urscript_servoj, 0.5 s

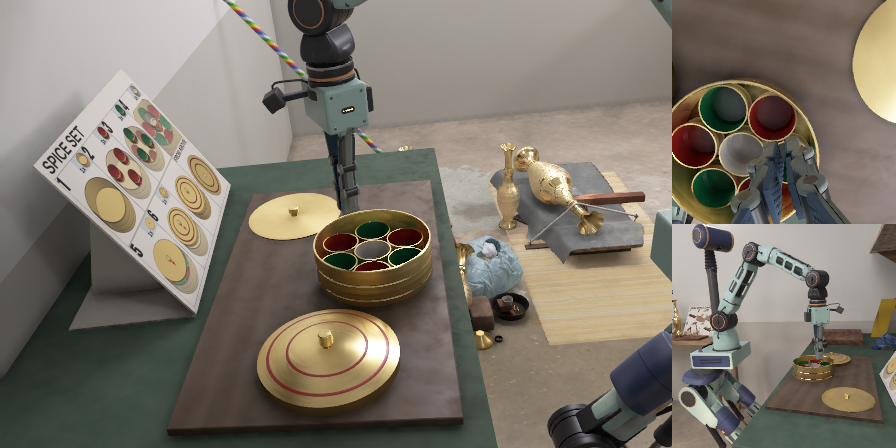R joints 7 30 -23 90 13 63 -51, 512 -207 117, 0 0 -100, 32 -95 0, 6. Torso joints 258. Camera 529 645 567, 0 -87 -50, -99 7 -12
servoj([0.1187, 0.5215, -0.3982, 1.5728, 0.2232, 1.0940, -0.8967])
rq_move(244)
set_torso([0.258])

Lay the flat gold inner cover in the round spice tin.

servoj([0.3205, 0.8307, -0.3854, 1.0943, 0.2938, 1.2640, -0.8890])
rq_move(189)
